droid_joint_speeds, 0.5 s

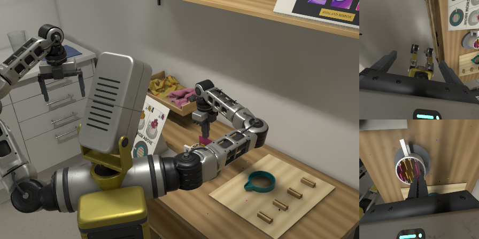R joints 87 63 -76 89 89 -101 -12, 464 -375 167, 0 0 -100, 62 -79 0, 2. L joints 140 25 -96 74 -49 116 -123, 383 127 462, 0 0 -100, 0 -100 0, 110. Torso joints 389. Base. Camera -844 -74 1026, 85 -13 -50, -18 -98 -6

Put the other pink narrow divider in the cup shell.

[-0.16, 0.02, -0.04, 0.02, -0.07, 0.18, 0.00, 1.00, 0.00, 0.00, 0.00, 0.00, 0.00, 0.00, 0.00, 0.00, 0.000, 0.000, 0.000, 0.000]
